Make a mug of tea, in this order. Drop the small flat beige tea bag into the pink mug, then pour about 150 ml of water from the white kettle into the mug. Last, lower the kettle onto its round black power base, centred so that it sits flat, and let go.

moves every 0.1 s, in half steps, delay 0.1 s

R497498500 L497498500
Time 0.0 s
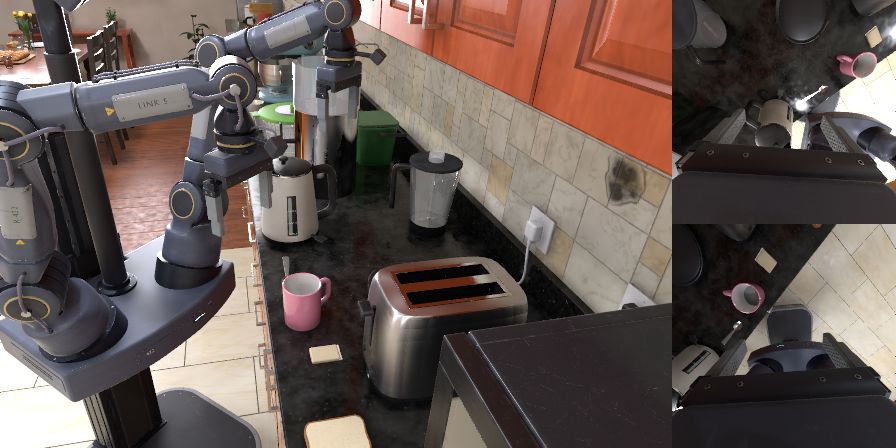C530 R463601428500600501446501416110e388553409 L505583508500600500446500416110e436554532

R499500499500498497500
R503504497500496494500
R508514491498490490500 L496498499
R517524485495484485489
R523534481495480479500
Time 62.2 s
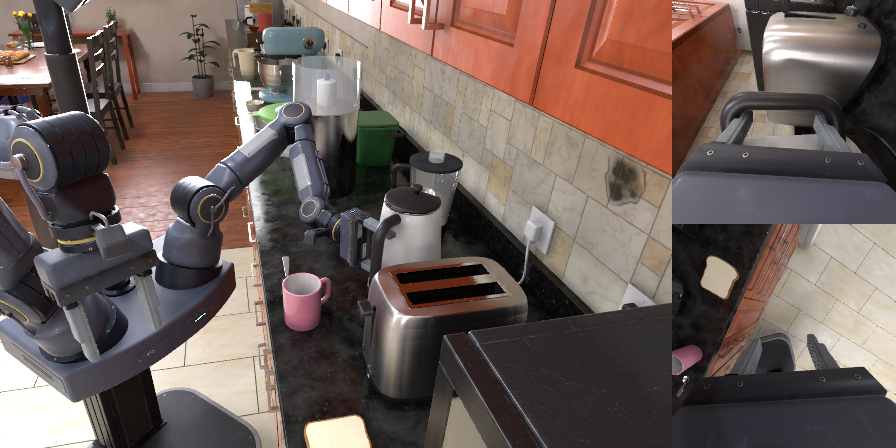C530 R440602354513599489432501427065e362554395 L532632449565499424501600500088e476600562

hold
hold
hold
hold
hold
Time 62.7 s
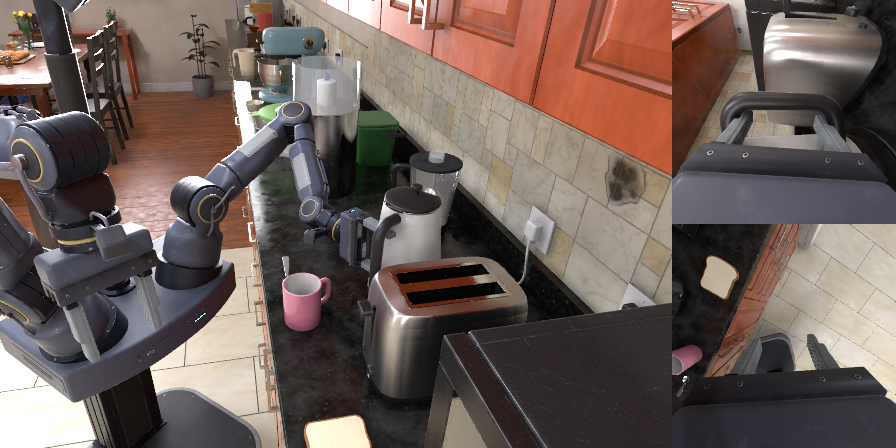C530 R440602354513599489432501427065e362554395 L532632449565499424501600500088e476599562

hold
hold
hold
hold
hold
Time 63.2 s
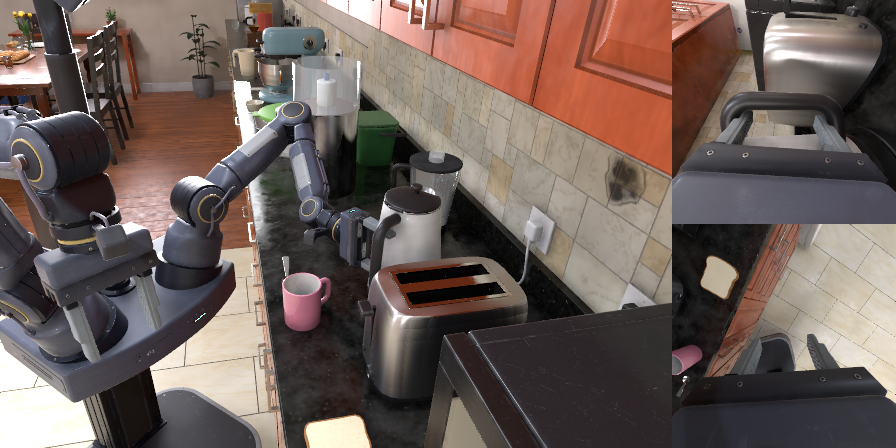C530 R440602354513599489432501427065e362554395 L532632449565499424501600500088e476599562

hold
hold
hold
hold
hold
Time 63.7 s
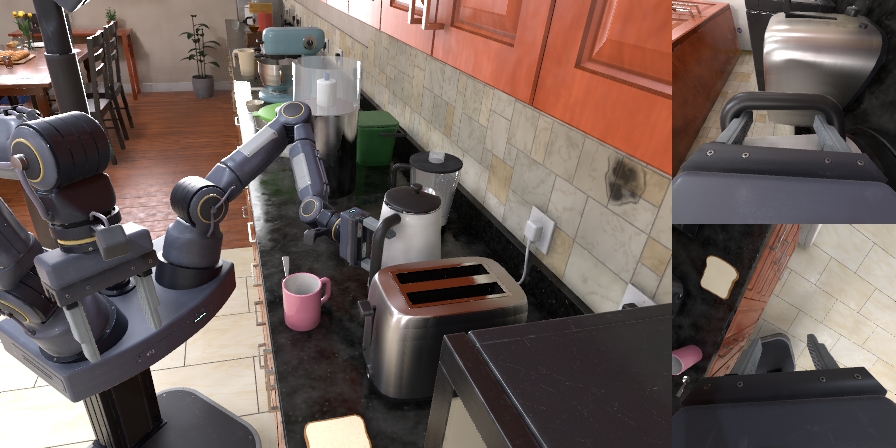C530 R440602354513599489432501427065e362554395 L532632449565499424501600500088e476599562

hold
hold
hold
hold
hold
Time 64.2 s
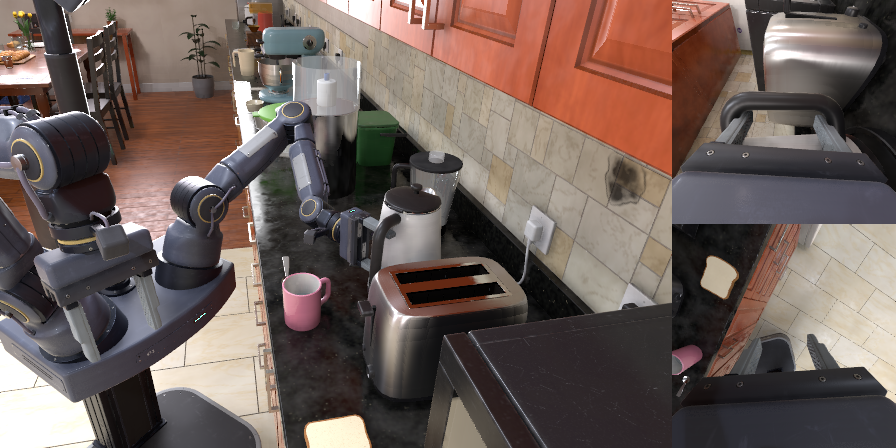C530 R440602354513599489432501427065e362554395 L532632449565499424501600500088e476599562

hold
hold
hold
hold
hold
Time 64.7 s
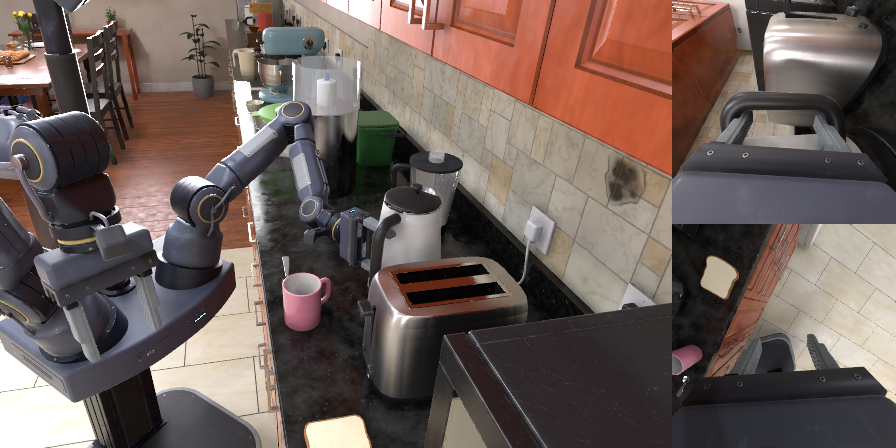C530 R440602354513599489432501427065e362554395 L532632449565499424501600500088e476599562

hold
L500498497
L501504496
L505510494504500496500
L507512496
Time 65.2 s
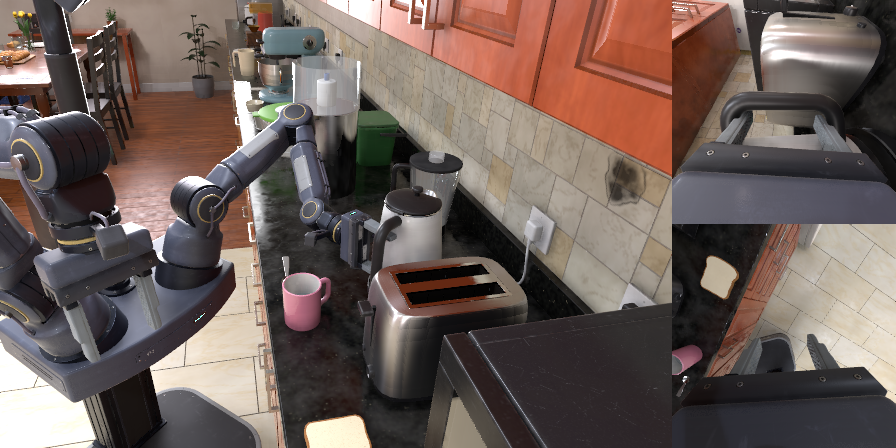C530 R440602354513599489432501427065e362554395 L533634448565499424501600500088e477601562

L504510498504500498500
L500508500
L497506500503500497500
L496508499501500496500
L497506500503500497500
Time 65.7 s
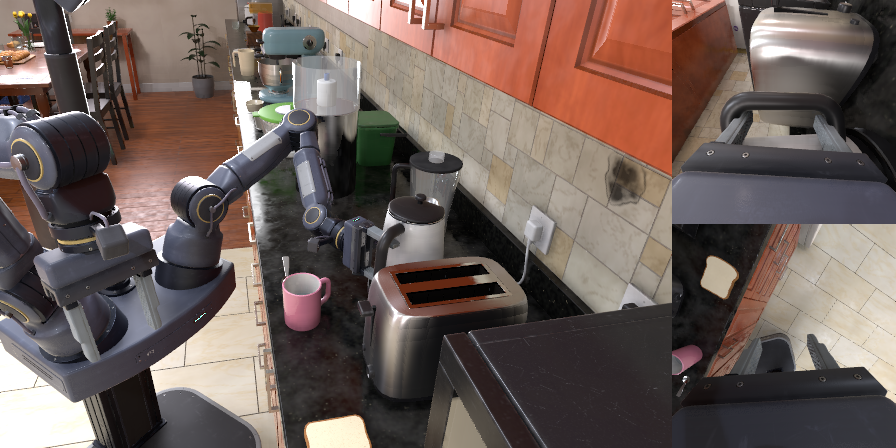C530 R440602354513599489432501427065e362554395 L534637447565500424499600499088e479604561

L499504501
L500502503500498500500
Le503508503
L497502503
L497502503500500500500
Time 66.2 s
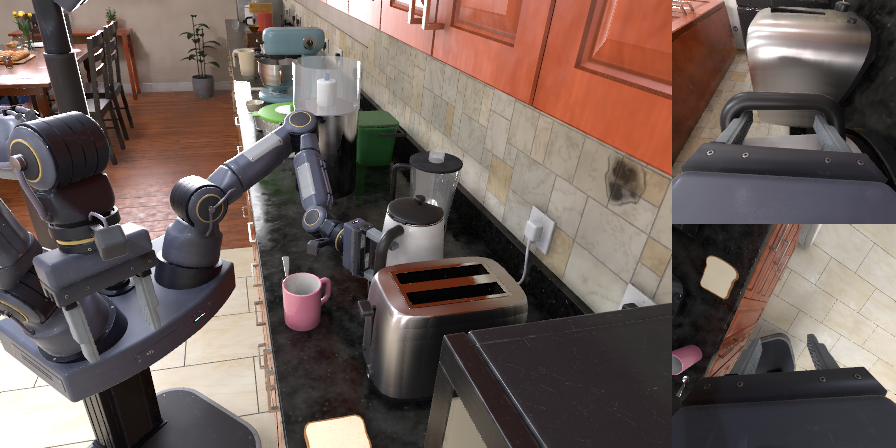C530 R440602354513599489432501427065e362554395 L534638447565500424500600500088e480606561

hold
hold
hold
hold
hold
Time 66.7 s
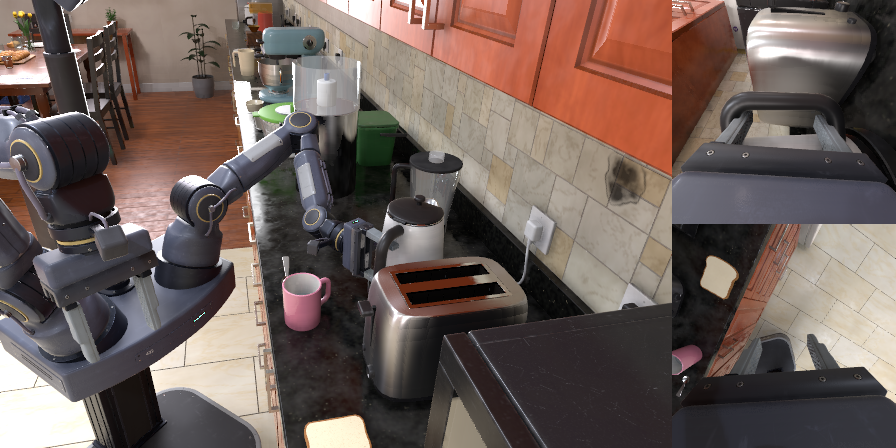C530 R440602354513599489432501427065e362554395 L534638447565500424501600500088e480606562

hold
hold
hold
hold
hold
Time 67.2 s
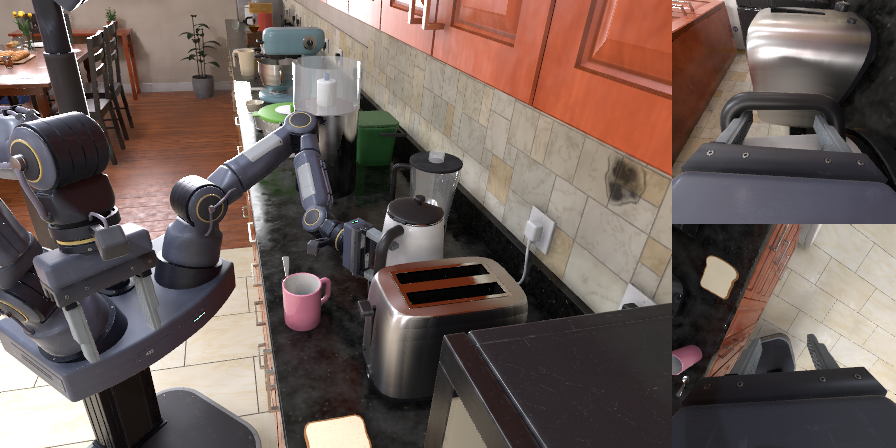C530 R440602354513599489432501427065e362554395 L534638447565500424501600500088e480606562

hold
hold
hold
hold
hold
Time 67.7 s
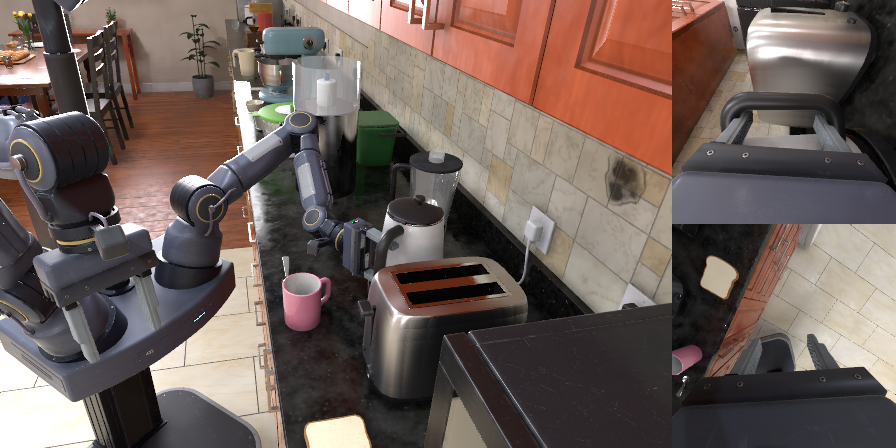C530 R440602354513599489432501427065e362554395 L534638447565500424501600500088e480606562

hold
hold
hold
hold
hold
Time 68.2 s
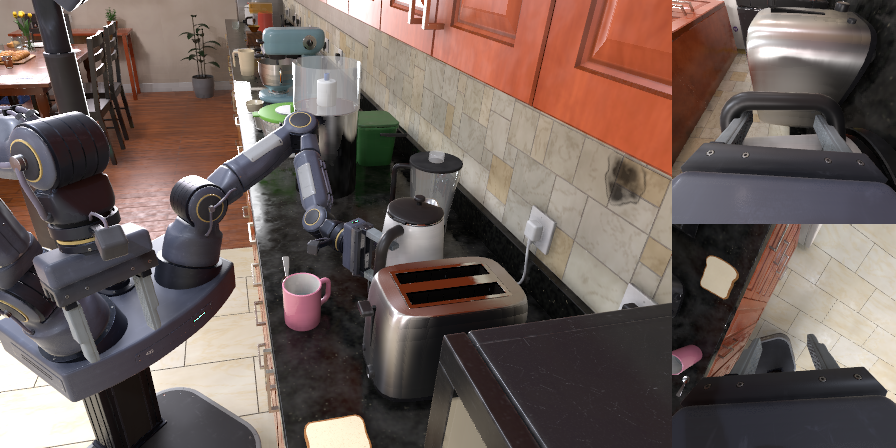C530 R440602354513599489432501427065e362554395 L534638447565500424501600500088e480606562

hold
hold
hold
hold
hold
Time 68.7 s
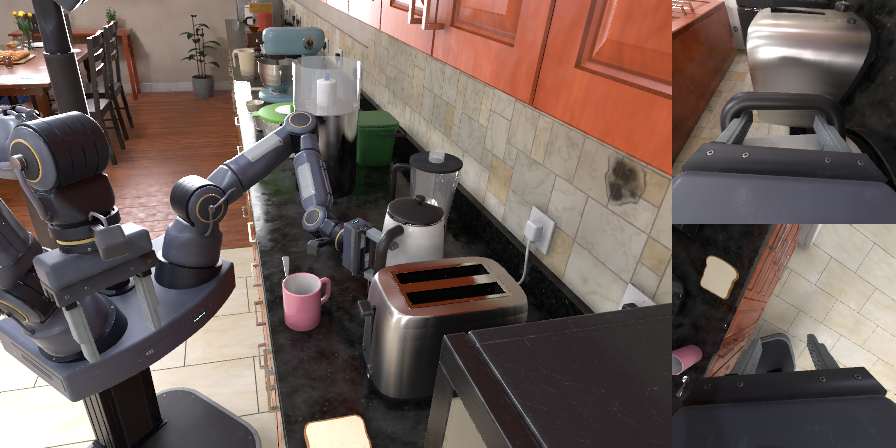C530 R440602354513599489432501427065e362554395 L534638447565500424501600500088e480606562

L497502503500500500471
hold
hold
hold
hold
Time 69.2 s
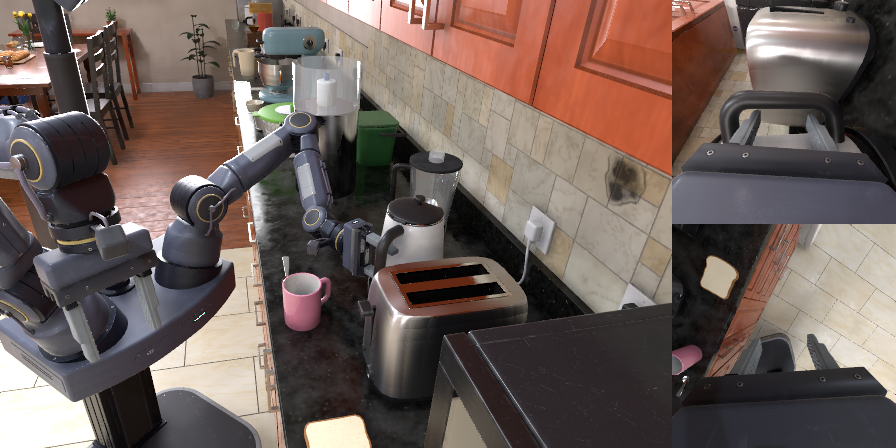C530 R440602354513599489432501427065e362554395 L534638448565500424500600500060e480607562

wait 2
L494498503
L489498509
L478498521
L467498535
L457498540
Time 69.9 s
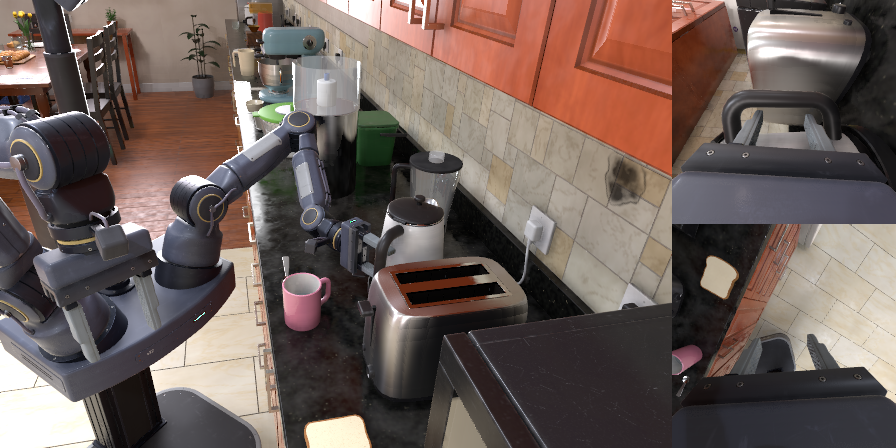C530 R440602354513599489432501427065e362554395 L532639450565500424500600500059e478606564

L449498537
L440498526
L431500515
L437500506
L453498503
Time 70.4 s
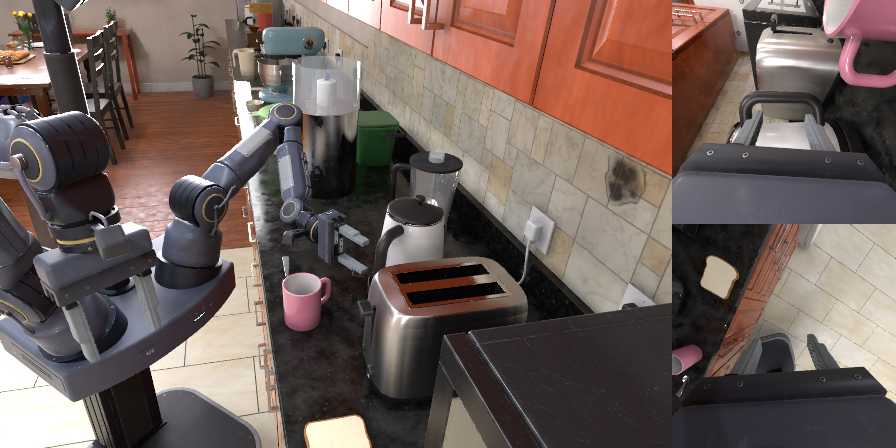C530 R440602354513599489432501427065e362554395 L518639457565500424500600500059e468603571

L472498501
hold
hold
hold
L497498500
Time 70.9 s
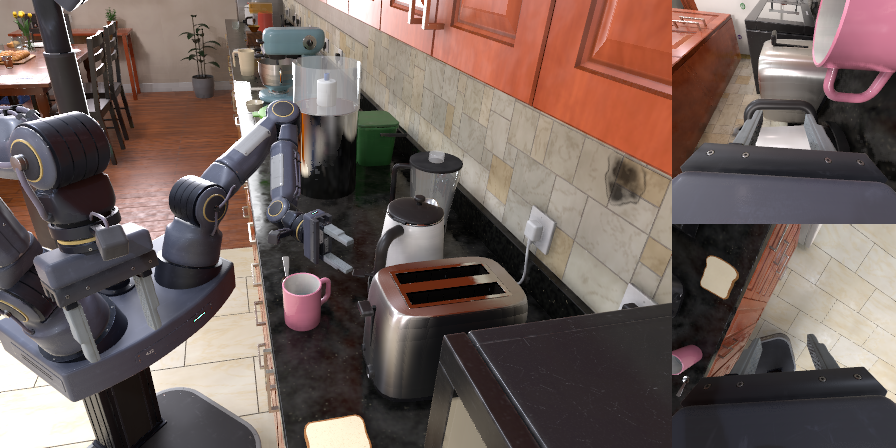C530 R440602354513599489432501427065e362554395 L512639458565500424500600500059e467601571

hold
L496498499
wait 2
L497496500
L497482503
L497464506500500500511
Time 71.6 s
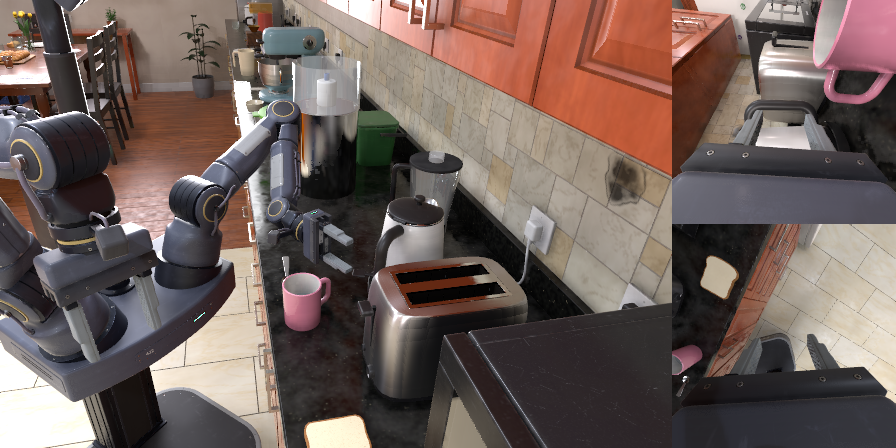C530 R440602354513599489432501427065e362554395 L512638458565500424500600500059e467601571

L499438510
L498416511500500500540e421424500
L498404511500500500540
L497406509500500500539
L500426506
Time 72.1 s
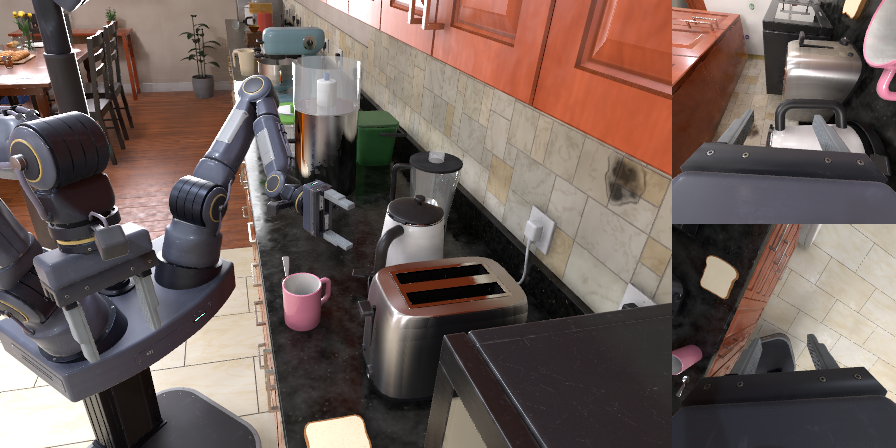C530 R440602354513599489432501427065e362554395 L512620460565501424500600500092e451585570

L500450506
L499476504
L497490503
hold
hold
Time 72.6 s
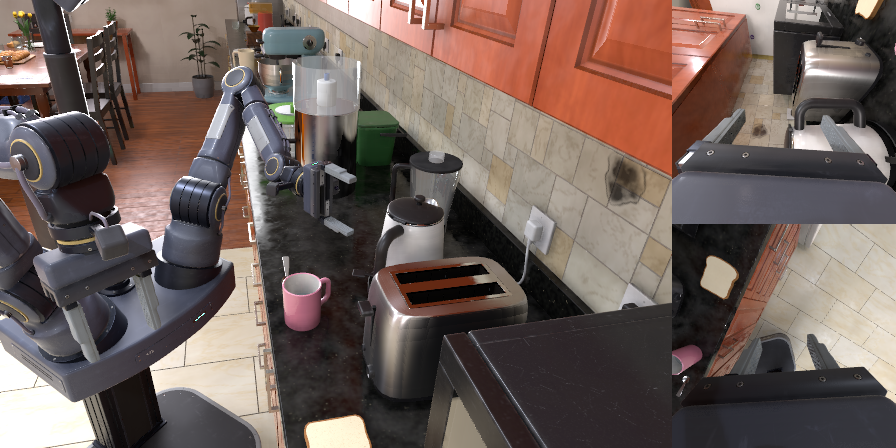C530 R440602354513599489432501427065e362554395 L512611461565500424500600500110e441580570

hold
hold
hold
hold
hold
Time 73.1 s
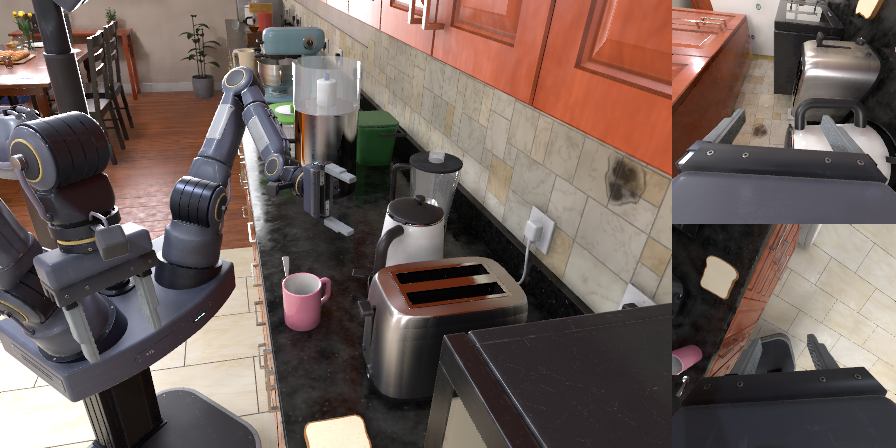C530 R440602354513599489432501427065e362554395 L512611461565500424500600500110e442580570

hold
hold
hold
hold
hold
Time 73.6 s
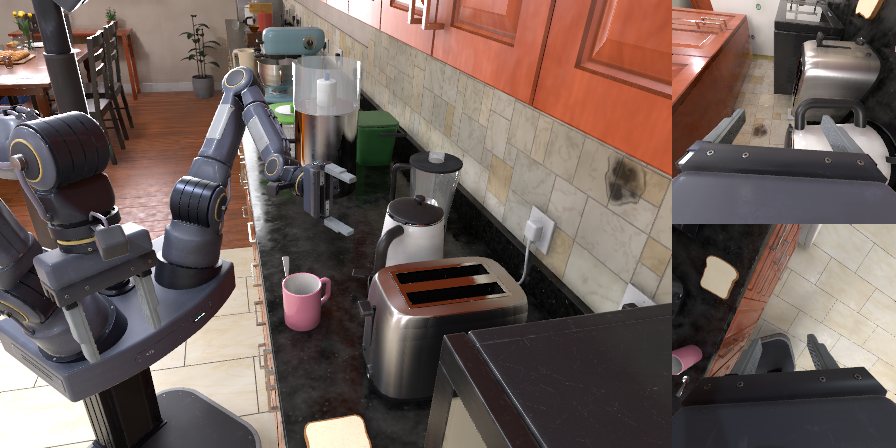C530 R440602354513599489432501427065e362554395 L512611461565500424500600500110e442580570

done
